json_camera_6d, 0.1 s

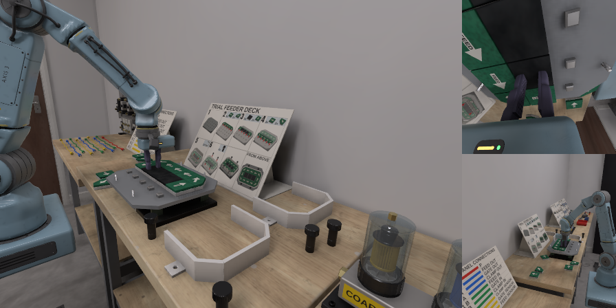R -250 35 737, -2 97 25, -76 15 -63, 20. Base. Camera 315, 2 -97 -26
{"arm": {"position": [-0.250, 0.035, 0.737], "rotation": [0.650, 0.204, -0.732, -0.760, 0.151, -0.632], "gripper": 0.020}, "base": [0.000, 0.000, 0.000]}

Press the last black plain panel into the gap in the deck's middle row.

{"arm": {"position": [-0.251, 0.050, 0.740], "rotation": [0.649, 0.206, -0.733, -0.761, 0.143, -0.633], "gripper": 0.020}, "base": [0.000, 0.000, 0.000]}
